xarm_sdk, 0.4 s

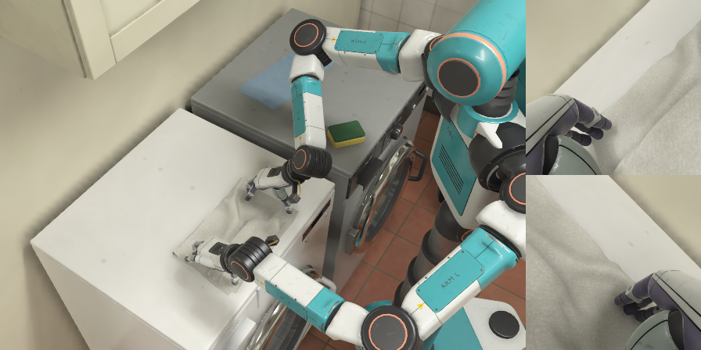R 430 -190 14, 0 0 -100, 82 -57 0, 93, tips 14 -11 122, 22 104 119, 4 105 123, -13 106 120, -29 102 98. L 589 -20 26, 8 -10 -99, -61 78 -13, 93, tips 15 11 122, 22 -105 119, 4 -106 122, -13 -106 119, -28 -103 98. Camera 613 713 1207, -12 -64 -76, -98 19 0
right.set_servo_cartesian([430.3, -190.0, 13.7, -179.9, -0.3, 55.3])
right.set_gripper_position(850)
right.move_thumb(13.8, -11.3, 121.7)
right.move_index(21.5, 103.7, 119.0)
right.move_middle(3.6, 105.3, 122.5)
right.move_ring(-12.9, 105.8, 119.5)
right.move_little(-28.6, 101.7, 98.3)
left.set_servo_cartesian([589.0, -20.3, 25.7, -172.8, 0.0, -141.7])
left.set_gripper_position(850)
left.move_thumb(14.8, 10.7, 121.9)
left.move_index(21.5, -104.7, 118.6)
left.move_middle(4.3, -105.6, 122.4)
left.move_ring(-12.5, -106.3, 119.1)
left.move_little(-28.2, -102.5, 97.7)

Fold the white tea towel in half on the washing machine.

right.set_servo_cartesian([428.4, -190.7, 7.2, -179.9, -0.1, 55.3])
right.move_thumb(16.7, -8.7, 122.6)
right.move_index(21.0, 104.3, 118.4)
right.move_middle(3.9, 105.2, 123.0)
right.move_little(-28.6, 102.0, 98.4)
left.set_servo_cartesian([590.0, -21.0, 21.5, -172.8, 0.0, -141.7])
left.move_thumb(14.8, 11.0, 121.8)
left.move_index(21.5, -104.9, 119.1)
left.move_middle(4.3, -105.8, 122.4)
left.move_ring(-12.6, -106.0, 119.2)
left.move_little(-28.2, -102.4, 97.8)
